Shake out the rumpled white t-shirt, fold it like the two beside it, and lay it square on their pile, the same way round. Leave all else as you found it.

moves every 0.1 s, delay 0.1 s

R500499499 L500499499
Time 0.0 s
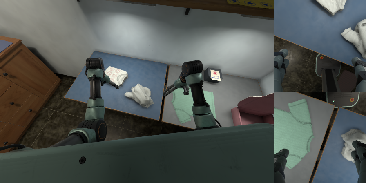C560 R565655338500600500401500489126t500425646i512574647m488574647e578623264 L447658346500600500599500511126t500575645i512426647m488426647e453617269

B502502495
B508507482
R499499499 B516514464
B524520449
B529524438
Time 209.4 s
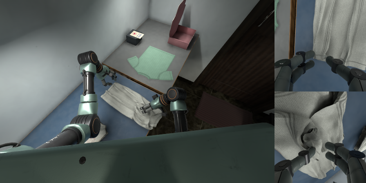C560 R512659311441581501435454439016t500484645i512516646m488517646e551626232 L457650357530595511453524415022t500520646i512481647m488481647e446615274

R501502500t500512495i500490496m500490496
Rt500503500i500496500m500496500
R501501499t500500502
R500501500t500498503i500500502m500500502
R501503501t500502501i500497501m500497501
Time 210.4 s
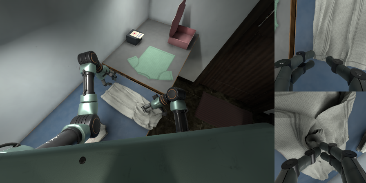C560 R513661312441581501435454439000t500494646i512505647m488506647e553626233 L456650357530595511453524415022t500520646i512481647m488481647e446615274

R498491495t500503499i500497498
R498490494t500512494i500489495m500490496
R498491493t500521488i500482491m500483491
R498492494t500526483i500478488m500479488
R499495496
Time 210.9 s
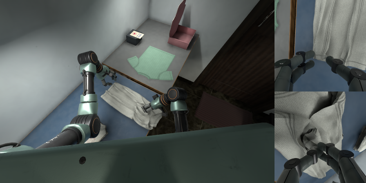C560 R512657310441581501435454439000t500498645i512501647m488502646e550626231 L457650357530595511453524415022t500520646i512481647m488481647e446615274

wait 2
Rt500522485
Rt500495501i500504500m500503500
hold
Rm500502500
Rt500512494i500491495m500490495
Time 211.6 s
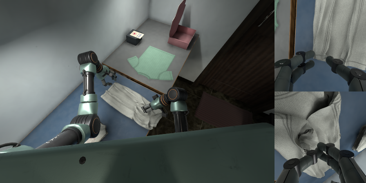C560 R512656310441581501435454439000t500498644i512502646m488503646e550626231 L457650357530595511453524415022t500520646i512481647m488481647e446615274

Rt500513493i500490495m500489495
Rt500506497i500495498m500494498
Rt500499500i500501500m500499500
Rt500498500m500500501
Ri500501500m500500499
Rm500499499
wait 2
R501499501t500496501i500504501m500503501
R503500503t500490501i500510501m500509501
R505500506t500487501i500512501m500511501
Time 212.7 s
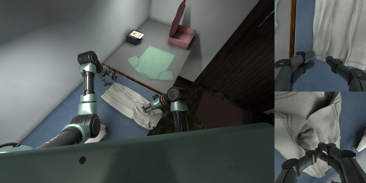C560 R512656311441581501435454439000t500492644i512507646m488506646e551626232 L457650357530595511453524415022t500520646i512481647m488481647e446615274

R506501507501500500500t500491501
R506503507
R507505507501500500500
R506507507502501500500
R505509506t500501500
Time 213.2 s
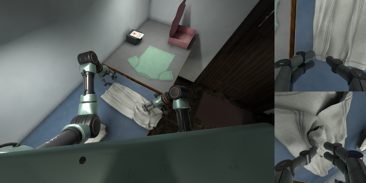C560 R515658315442581503435455439014t500484645i512515647m488514647e557627235 L457650357530595511453524415022t500520646i512481647m488481647e446615274

R503510503i500499500
R503510502501500500500
R502510501502500500500m500499500
R501509500
R500507500
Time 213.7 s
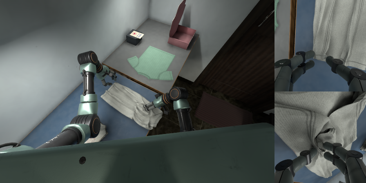C560 R517664316441581505435456438012t500485645i512514647m488514647e560627235 L456650357530595511453524415022t500520646i512481647m488481647e446615274

R500505500
R500502500
hold
hold
R500500498501500499500
R499501498503500499500t500497501i500502500m500503500
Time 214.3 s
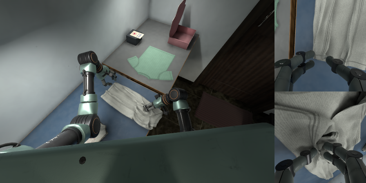C560 R517665316441581505435456438012t500485645i512514647m488514647e560627235 L457650357530595511453524415022t500520646i512481647m488481647e446615274

R498501497506498499500
R498500496508496499500t500494501i500504500m500504500
R499500495508496499500t500493500i500505499m500504499
R499500495507496500500t500493500i500505499
R499500496507496500500t500492500i500506499m500504500
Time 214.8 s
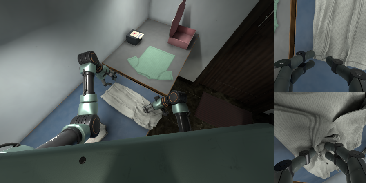C560 R516666315442581511437465431020t500481645i512519646m488518646e558626229 L457650357530595511453524415022t500520646i512481647m488481647e446615274

R498500496507496500500t500491500i500506500m500505500
R498500496506497501500t500491501i500504501
R499499496505498501500t500490501i500504501m500506500
R499499496505498501500t500491501
R499500496505498501500t500491500i500504500m500505500
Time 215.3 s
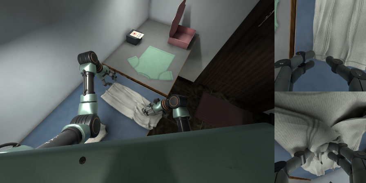C560 R516665314441579516441472424035t500472645i512525646m488524646e557625225 L457650357530595511453524415022t500520646i512481647m488481647e446615274

R499500496504498501500t500493500
R499500496504498501500t500492500i500505500m500505500
R499500497504499501500i500505500
R499500497504499501500t500493500i500506500m500505500
R499500496503499501500t500495501i500504500
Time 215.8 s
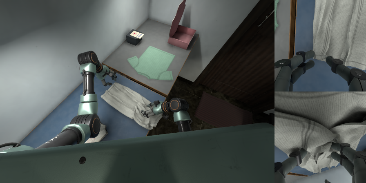C560 R515666312439577521444477420051t500463645i512531646m488531646e558623221 L457650357530595511453524415022t500520646i512481647m488481647e446615274

R499500496503499501500
Ri500499500m500499500
Rt500508499i500494499m500494499
Rt500517497i500488498m500488498
Rt500523495i500484497m500484497
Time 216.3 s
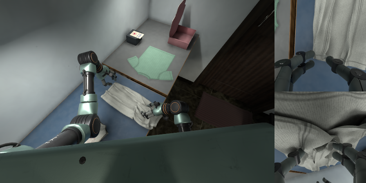C560 R514666311438575523445479419054t500461645i512532646m488532646e558623219 L456650357530595511453524415022t500520646i512481647m488481647e446615274

R499499499t500514497i500489498m500489498
Rt500506500i500493500m500494500
Rt500500502
Rt500498502i500499501m500500501
Rm500500501
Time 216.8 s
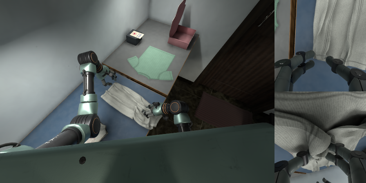C560 R514666311438575522445479419023t500478644i512518646m488517646e558623219 L456650357530595511453524415022t500520646i512481647m488481647e446615274

Rt500498501i500500501m500500501
Rt500498501i500500501m500500501
Rt500498501
hold
R501497499
R501494499
R501491499
R502488499t500499500
R503484499499500499500i500501500m500501500
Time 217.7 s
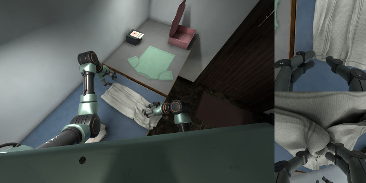C560 R515664311438575522445479419024t500477645i512518646m488517646e558623219 L456650357530595511453524415022t500520646i512481647m488481647e446615274

R505482500497499498500t500498501i500504501m500504501
R506481501495500496500t500497501i500507501m500507501
R506481502494500495500t500497500i500507500m500507500
R507481503494500494500i500505500m500505500
R508481503494500494500
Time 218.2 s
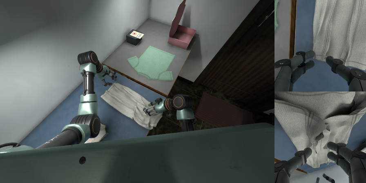C560 R518654312443580517444477420034t500473646i512524647m488524646e558625226 L456650357530595511453524415022t500520646i512481647m488481647e446615274

R509482503494500494500
R510482503494499494500
R510485503495499495500
R509487503495500496500
R507488503496500496500
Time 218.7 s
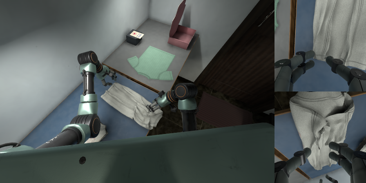C560 R523646313451587508442475423036t500473645i512526647m488525646e559627237 L456650357530595511453524415022t500520646i512481647m488481647e446615274

R506490502497500496500
R504493501498500498500
R502496500499500499500
hold
hold
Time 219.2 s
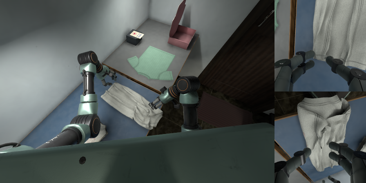C560 R525643314455589505441474424036t500473645i512526647m488525646e559627241 L456650357530595511453524415022t500520646i512481647m488481647e446615274

hold
hold
hold
R499500499
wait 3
R498502498499501501500t500504500i500495500m500495500
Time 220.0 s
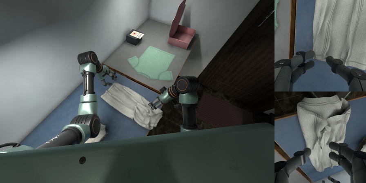C560 R525643314455589505441474424036t500473645i512526647m488525646e559627241 L457650357530595511453524415022t500520646i512481647m488481647e446615274

R496505497
R494507496498502501500t500504500i500495500
R492509495497503501500t500504500i500496500m500496500
R491512495497504502500t500504500i500497500
R491513496497504503500t500505499i500495499m500496499
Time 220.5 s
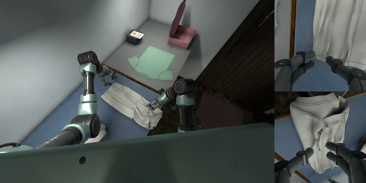C560 R522647313453588503439470427025t500478645i512520647m488520646e555627239 L456650357530595511453524415022t500520646i512481647m488481647e446615274

R492515496497505503500t500502500i500499500m500499500
R493516497497505502500t500506498i500495498m500495498
R493516497497504502500t500499500i500501500m500501500
R494515497497504502500t500499501m500501501
R495515498497504502500
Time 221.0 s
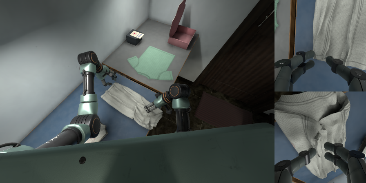C560 R517656312449586502434463435018t500482645i512517646m488517646e552626234 L457650357530595511453524415022t500520646i512481647m488481647e446615274

R496513499497504502500
R497511499498503502500
R499508499498502501500
R499505499
hold
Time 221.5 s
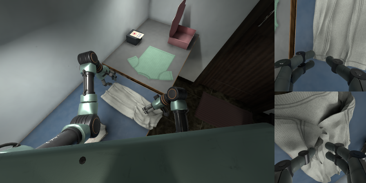C560 R516661311447585500432458439020t500481646i512518646m488518647e553626233 L456650357530595511453524415022t500520646i512481647m488481647e446615274

hold
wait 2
R501500499
Rt500505499i500498500m500496499
R501501500t500503500m500496500
R501500500t500505499i500497500m500496499
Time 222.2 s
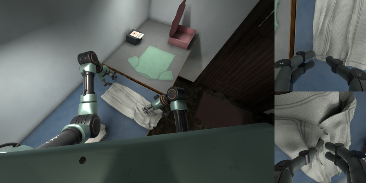C560 R516662312447585500432458439015t500484645i512517646m488516646e553626233 L457650357530595511453524415022t500520646i512481647m488481647e446615274

R502500500t500512495i500491497m500491497
R502500500t500504500i500496500m500496500
R502501500i500497501
R502501500t500499503i500499502m500499502
R502502501t500502501i500497501m500497501
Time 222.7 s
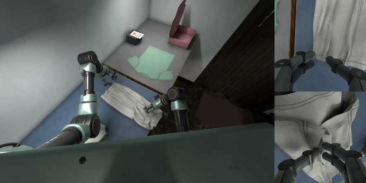C560 R517662312447585500432458439005t500489645i512511647m488511646e554626233 L457650357530595511453524415022t500520646i512481647m488481647e446615274

R502503502t500504500i500495500m500495500
R502502502t500505500i500494500m500494500
R501500500t500504500i500494500m500494500
R500496498t500505500i500494500m500494500
R499492497t500506500i500492499
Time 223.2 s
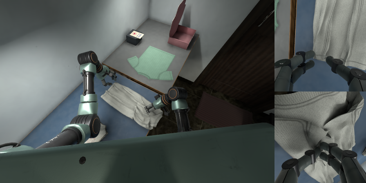C560 R518663313447585500432458439000t500493646i512507648m488504647e556626234 L456650357530595511453524415022t500520646i512481647m488481647e446615274

R498489496t500511495i500489495m500492496
R497488495t500522488i500480490m500484492
R496489493t500529481i500474485m500478487
R496490493m500480489
R497494495i500475486
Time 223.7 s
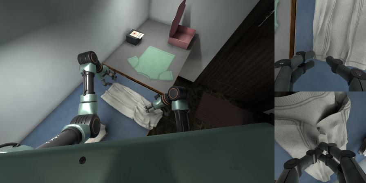C560 R516658311447585501432458439000t500496646i512506648m488498645e553626233 L457650357530595511453524415022t500520646i512481647m488481647e446615274

R499497497i500475487
Rt500526483
hold
hold
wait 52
R499498497501500501500
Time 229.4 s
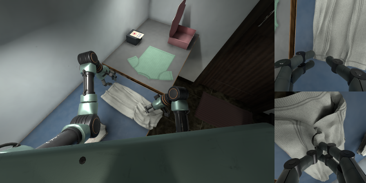C560 R516657310447585500432458439000t500497645i512505648m488498645e552626232 L457650357530595511453524415022t500520646i512481647m488481647e446615274

R497496495501500503500
R496495493501499503500
R496495492501499503500
R495496491501499504500
R495497490500499504500
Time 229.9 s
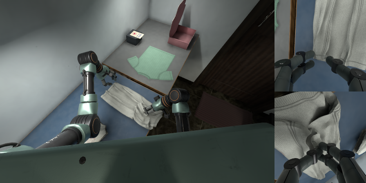C560 R514655307443582501435456438000t500497645i512505648m488498645e552625228 L457650357530595511453524415022t500520646i512481647m488481647e446615274

R495497490501499504500
R495498490501499505500
R494499489501498505500
R494501488502498505500
R494503488502498505500
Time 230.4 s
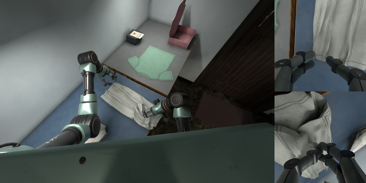C560 R511655302436577501441452435000t500497645i512505648m488498645e552624223 L456650357530595511453524415022t500520646i512481647m488481647e446615274

R494505487502498504500
R495505489502498504500
R495506490502497505500
R496506491502497504500
R497507492502498504500
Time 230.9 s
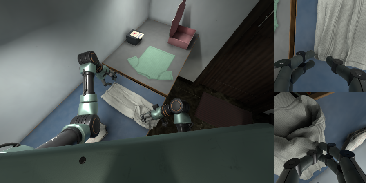C560 R508658296431572501447450431000t500497645i512505648m488498645e553622217 L457650357530595511453524415022t500520646i512481647m488481647e446615274

R498507493502499503500
R498507494502499503500
R498507495
R499506496501499502500
hold
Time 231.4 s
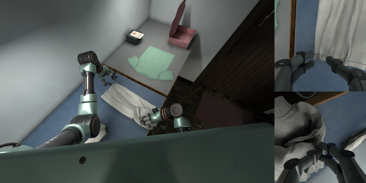C560 R507662294427569501451449429000t500497645i512505648m488498645e555621214 L457650357530595511453524415022t500520646i512481647m488481647e446615274

hold
hold
hold
hold
hold
hold
hold
hold
hold
Rt500525484
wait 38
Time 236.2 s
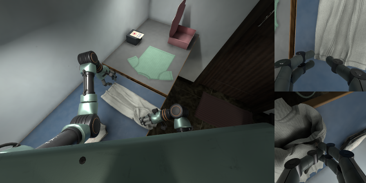C560 R507662294427568501452449429000t500504642i512493643m488497645e556621214 L456650357530595511453524415022t500520646i512481647m488481647e446615274

Rt500518488i500489493
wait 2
Ri500489493
Rt500518488
R498501499
R496502500
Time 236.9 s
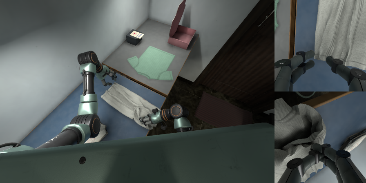C560 R507662294427568501452449429000t500505642i512493643m488497645e555621214 L456650357530595511453524415022t500520646i512481647m488481647e446615274

R495502499t500514490i500492494m500487492
R495501499t500503498i500499499m500495497
R496500498t500489503i500512503m500509501
R496498497t500481503i500515503m500515502
R497496496t500486504m500511502
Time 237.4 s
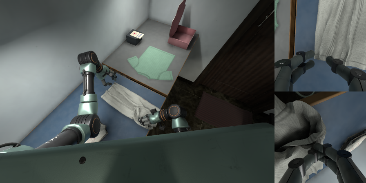C560 R505663294427568501452449429000t500504641i512496643m488499644e551620213 L457650357530595511453524415022t500520646i512481647m488481647e446615274

R498494497t500467509i500506503m500503502
R500492498t500458509i500493499m500490498
R503489499t500481501i500490497m500486496
R506486501t500489503i500521505m500517504
R509483503t500488505i500530507m500523505
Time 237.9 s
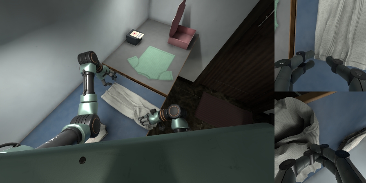C560 R505659293427568501451449429000t500493640i512487639m488489641e551620213 L457650357530595511453524415022t500520646i512481647m488481647e446615274

R511481505501499497500t500487506i500530507
R514479507501499494500m500518505
R516479510501498493500m500520506
R517480511501498493500
R518482512501498493500m500507501
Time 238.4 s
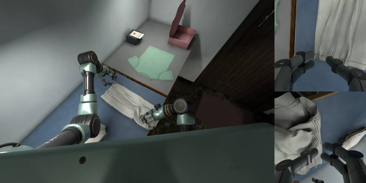C560 R512650297433574501449454427015t500483645i512516646m488513646e558623220 L457650357530595511453524415022t500520646i512481647m488481647e446615274

R519483512501498492500
R518485512501498492500
R516488511501499493500
R513489509501499495500
R512491507501499496500
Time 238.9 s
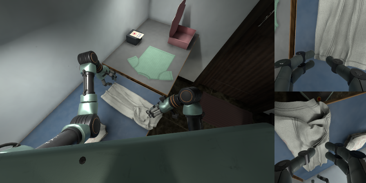C560 R521642303443582501446463425020t500481645i512518646m488518647e567626232 L456650357530595511453524415022t500520646i512481647m488481647e446615274

R508494505501499497500
hold
hold
hold
hold
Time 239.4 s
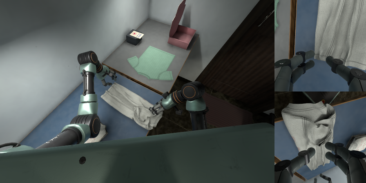C560 R524640305446584501445465424020t500481645i512518646m488518647e569626234 L456650357530595511453524415022t500520646i512481647m488481647e446615274

hold
B500499503
B499496510
B497491520
B495486531
